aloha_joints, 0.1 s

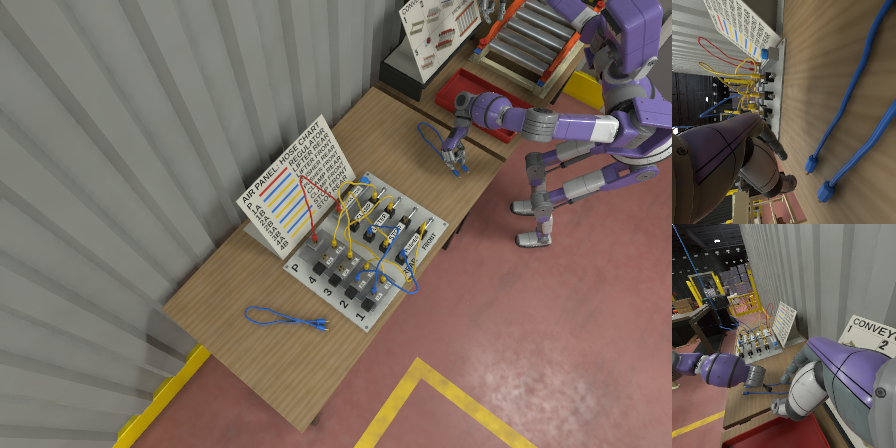R joints 116 59 -39 92 113 -87 36, 496 -201 1192, -23 64 -73, 94 34 0, 14, tips 15 27 124, 15 67 125, 7 44 74, -10 40 66. L joints 132 7 -127 70 74 -101 76, 583 185 876, -39 60 -69, -84 -54 1, 13, tips 15 -27 124, 15 -67 126, 6 -43 74, -10 -40 66. Torso joints 350. Base. Camera 959 1142 2370, 4 -43 -90, -100 -4 -2
[2.307, 0.130, -2.219, 1.228, 1.286, -1.768, 1.335, 0.14, 0.015, -0.027, 0.124, 0.015, -0.067, 0.126, 0.006, -0.043, 0.074, -0.010, -0.040, 0.066, 2.028, 1.023, -0.681, 1.599, 1.966, -1.512, 0.629, 0.14, 0.015, 0.027, 0.124, 0.015, 0.067, 0.125, 0.007, 0.044, 0.074, -0.010, 0.040, 0.066, 0.350, 0.000, 0.000, 0.000]

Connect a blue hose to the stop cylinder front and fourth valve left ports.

[2.282, 0.130, -2.224, 1.225, 1.268, -1.747, 1.336, 0.14, 0.014, -0.026, 0.124, 0.015, -0.068, 0.126, 0.006, -0.043, 0.074, -0.010, -0.040, 0.066, 2.029, 1.022, -0.681, 1.599, 1.966, -1.512, 0.629, 0.14, 0.015, 0.026, 0.125, 0.015, 0.067, 0.125, 0.007, 0.044, 0.075, -0.010, 0.040, 0.065, 0.350, 0.000, 0.000, 0.000]
